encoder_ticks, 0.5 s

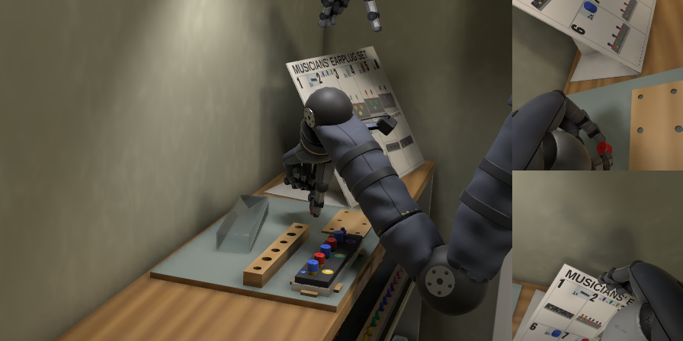R joints 106 9 -75 86 -112 99 -107, 551 46 344, 0 0 -100, 100 0 0, 96, tips 15 -12 123, 21 106 124, 4 106 125, -13 107 122, -28 104 102. L joints 13 17 2 119 -140 95 158, 485 210 44, 4 -3 -100, -79 62 -5, 3, tips 15 -33 124, 16 -58 126, 7 -44 65, -10 -41 57, -21 -41 52. Torso joints 665. Camera -274 1198 446, 65 -71 -27, -74 -68 3
3255,2149,1190,3029,778,3175,830,96,15,-12,123,21,106,124,4,106,125,-13,107,122,-28,104,102,2196,2241,2071,3406,456,3128,3849,3,15,-33,124,16,-58,126,7,-44,65,-10,-41,57,-21,-41,52,665

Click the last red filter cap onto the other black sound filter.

3255,2150,1190,3029,778,3175,829,96,15,-12,123,21,106,124,4,106,125,-13,107,122,-28,104,102,2162,2264,2131,3510,481,3196,3903,0,16,-42,122,17,-51,122,7,-45,62,-10,-43,56,-21,-41,51,665
